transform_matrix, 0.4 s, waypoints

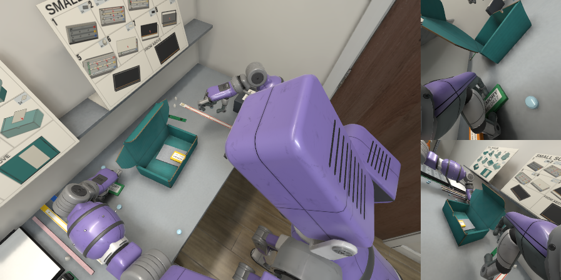R 532 -266 980, 25 23 -94, 69 64 34, 30, tips 16 16 107, 16 77 107, 6 43 74, -10 40 66. L 703 152 847, 28 4 -96, -15 99 0, 26, tips 16 -19 106, 16 -76 107, 6 -44 74, -10 -41 66. Base. Camera 228 208 1620, 30 -47 -83, -84 -54 0
right matrix: -0.684 0.686 0.251 0.532 0.730 0.644 0.229 -0.266 -0.004 0.339 -0.941 0.980; gripper: 0.030; thumb: 0.016 0.016 0.107; index: 0.016 0.077 0.107; middle: 0.006 0.043 0.074; ring: -0.010 0.040 0.066
left matrix: -0.948 -0.149 0.280 0.703 -0.144 0.989 0.039 0.152 -0.283 -0.004 -0.959 0.847; gripper: 0.026; thumb: 0.016 -0.019 0.106; index: 0.016 -0.076 0.107; middle: 0.006 -0.044 0.074; ring: -0.010 -0.041 0.066
base: 0.000 0.000 0.000

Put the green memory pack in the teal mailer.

right matrix: -0.683 0.686 0.250 0.532 0.730 0.644 0.228 -0.265 -0.004 0.339 -0.941 0.980; ring: -0.010 0.041 0.066
left matrix: -0.950 -0.149 0.275 0.698 -0.142 0.989 0.046 0.152 -0.279 0.004 -0.960 0.845; gripper: 0.009; thumb: 0.016 -0.028 0.105; index: 0.017 -0.066 0.105; middle: 0.006 -0.044 0.071; ring: -0.010 -0.041 0.063
